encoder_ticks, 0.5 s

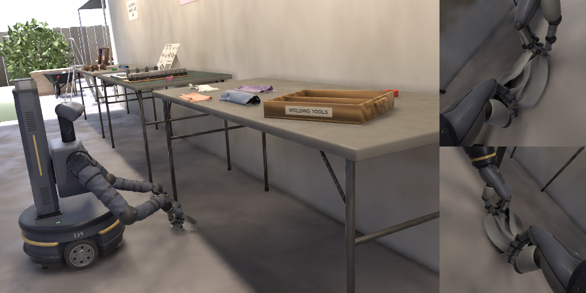R joints 31 32 -56 88 35 -49 21, 539 -109 51, -4 5 -100, 88 47 -1, 0, tips 16 42 122, 21 56 125, 4 56 124, -12 52 122, -28 55 109. L joints 34 14 -48 63 46 -43 -16, 589 43 14, 1 -6 -100, -73 68 -4, 2, tips 16 -42 121, 21 -57 124, 5 -61 124, -13 -57 121, -28 -59 110. Torso joints 31. Base. Camera -109 -2321 1086, 39 89 -25, 90 -42 -8
2405,2407,1414,3052,2444,1494,2284,0,16,42,122,21,56,125,4,56,124,-12,52,122,-28,55,109,2433,2209,1503,2769,2574,1564,1865,2,16,-42,121,21,-57,124,5,-61,124,-13,-57,121,-28,-59,110,31,0,0,2048

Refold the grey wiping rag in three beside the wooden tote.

2405,2417,1422,3074,2445,1482,2294,0,16,51,119,20,49,123,4,55,123,-12,52,122,-28,55,109,2421,2223,1509,2819,2533,1531,1924,0,16,-49,119,20,-51,122,5,-57,123,-13,-55,121,-28,-57,110,31,0,0,2048
